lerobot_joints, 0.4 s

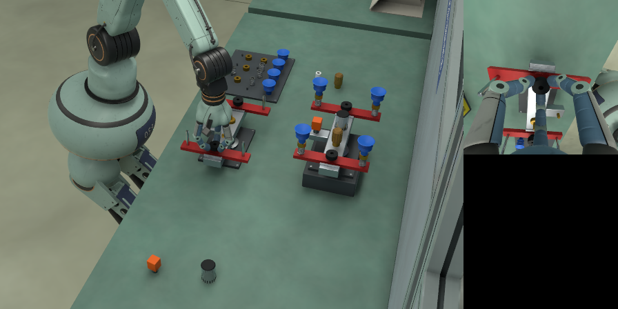R joints 32 11 113 7 48 167, 345 -222 95, 0 0 -100, -92 40 0, 23, tips 0 -19 146, 17 11 146, -17 10 146. Torso joints 230. Base. Camera 780 -1466 1230, -22 71 -66, 96 29 -1
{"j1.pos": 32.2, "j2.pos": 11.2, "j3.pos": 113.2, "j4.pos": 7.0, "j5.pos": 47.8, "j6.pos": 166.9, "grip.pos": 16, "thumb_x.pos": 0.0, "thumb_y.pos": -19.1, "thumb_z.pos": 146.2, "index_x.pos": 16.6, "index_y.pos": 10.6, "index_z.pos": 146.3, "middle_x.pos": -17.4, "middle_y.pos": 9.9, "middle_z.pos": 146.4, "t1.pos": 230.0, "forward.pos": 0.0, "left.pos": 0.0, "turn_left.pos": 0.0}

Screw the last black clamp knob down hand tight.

{"j1.pos": 32.2, "j2.pos": 11.1, "j3.pos": 113.2, "j4.pos": 6.9, "j5.pos": 47.9, "j6.pos": 155.9, "grip.pos": 27, "thumb_x.pos": 0.0, "thumb_y.pos": -28.6, "thumb_z.pos": 146.1, "index_x.pos": 24.3, "index_y.pos": 14.6, "index_z.pos": 146.3, "middle_x.pos": -24.1, "middle_y.pos": 14.0, "middle_z.pos": 146.4, "t1.pos": 230.0, "forward.pos": -0.1, "left.pos": 0.0, "turn_left.pos": 0.0}
